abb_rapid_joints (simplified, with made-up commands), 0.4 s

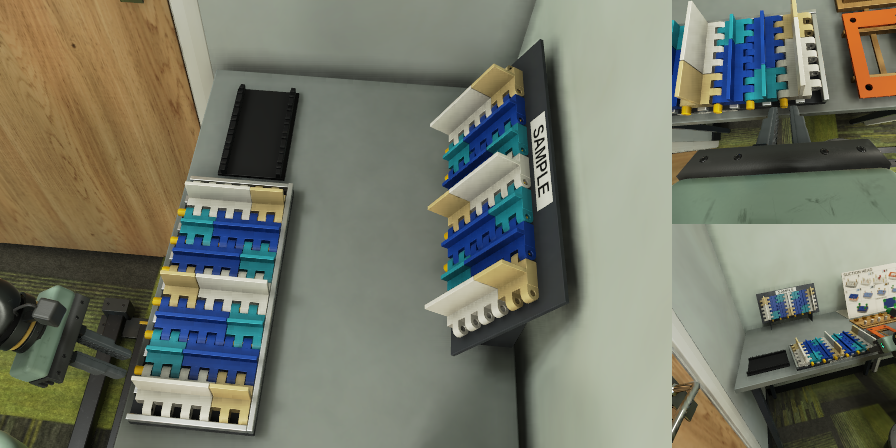R joints -69 8 9 141 -68 44 134, 252 299 861, 65 0 -76, 1 -100 0, 15. Torso joints 400. Base. Camera 568 16 1695, -5 53 -84, 99 10 0
MoveAbsJ [-68.5,8.0,9.1,141.4,-68.2,44.3,133.8], v10, fine, tool0;
g_MoveTo 15.3;
Set_torso [400.1];
Set_base [0.0,0.0,0.0];

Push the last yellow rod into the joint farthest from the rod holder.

MoveAbsJ [-70.6,6.1,12.3,134.9,-58.4,50.7,125.8], v150, fine, tool0;
g_MoveTo 77.2;
Set_base [0.0,0.2,0.0];
